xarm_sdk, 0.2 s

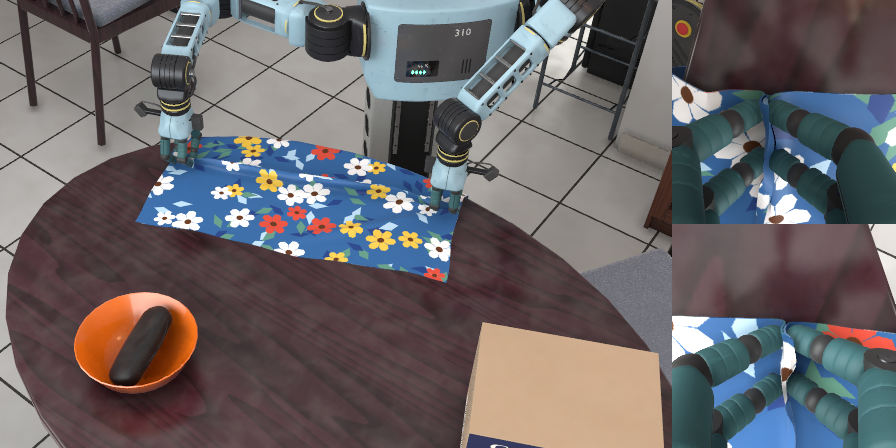R 187 -558 762, 0 0 -100, -92 39 0, 0, tips 18 -7 127, 19 9 126, -19 8 127, -19 -6 127. L 403 -42 764, 0 0 -100, 92 -39 0, 0, tips 19 -4 128, 19 -19 129, -19 -16 130, -19 -3 127. Camera 1665 -465 1981, -71 11 -69, 14 99 2
right.set_servo_cartesian([186.7, -558.4, 761.9, -180.0, 0.1, -112.7])
right.set_gripper_position(0)
right.move_thumb(18.3, -6.7, 127.2)
right.move_index(18.6, 9.0, 126.4)
right.move_middle(-18.6, 8.3, 127.3)
right.move_ring(-18.6, -6.5, 127.0)
left.set_servo_cartesian([402.9, -42.3, 764.4, -179.7, -0.1, 67.0])
left.set_gripper_position(0)
left.move_thumb(18.6, -4.1, 128.0)
left.move_index(18.6, -19.0, 129.1)
left.move_middle(-18.6, -15.9, 130.1)
left.move_ring(-18.6, -3.4, 127.5)

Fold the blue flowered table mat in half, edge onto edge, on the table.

right.set_servo_cartesian([189.6, -559.2, 765.3, -179.7, 0.2, -112.7])
right.move_thumb(18.2, 16.2, 112.8)
right.move_index(18.6, -22.9, 104.2)
right.move_middle(-18.6, -25.6, 102.0)
right.move_ring(-18.6, 26.5, 101.6)
left.set_servo_cartesian([405.7, -42.7, 767.2, -180.2, -0.4, 67.1])
left.move_thumb(18.6, -28.1, 109.0)
left.move_index(18.6, 20.3, 103.4)
left.move_middle(-18.6, 26.7, 99.1)
left.move_ring(-18.6, -37.4, 94.1)
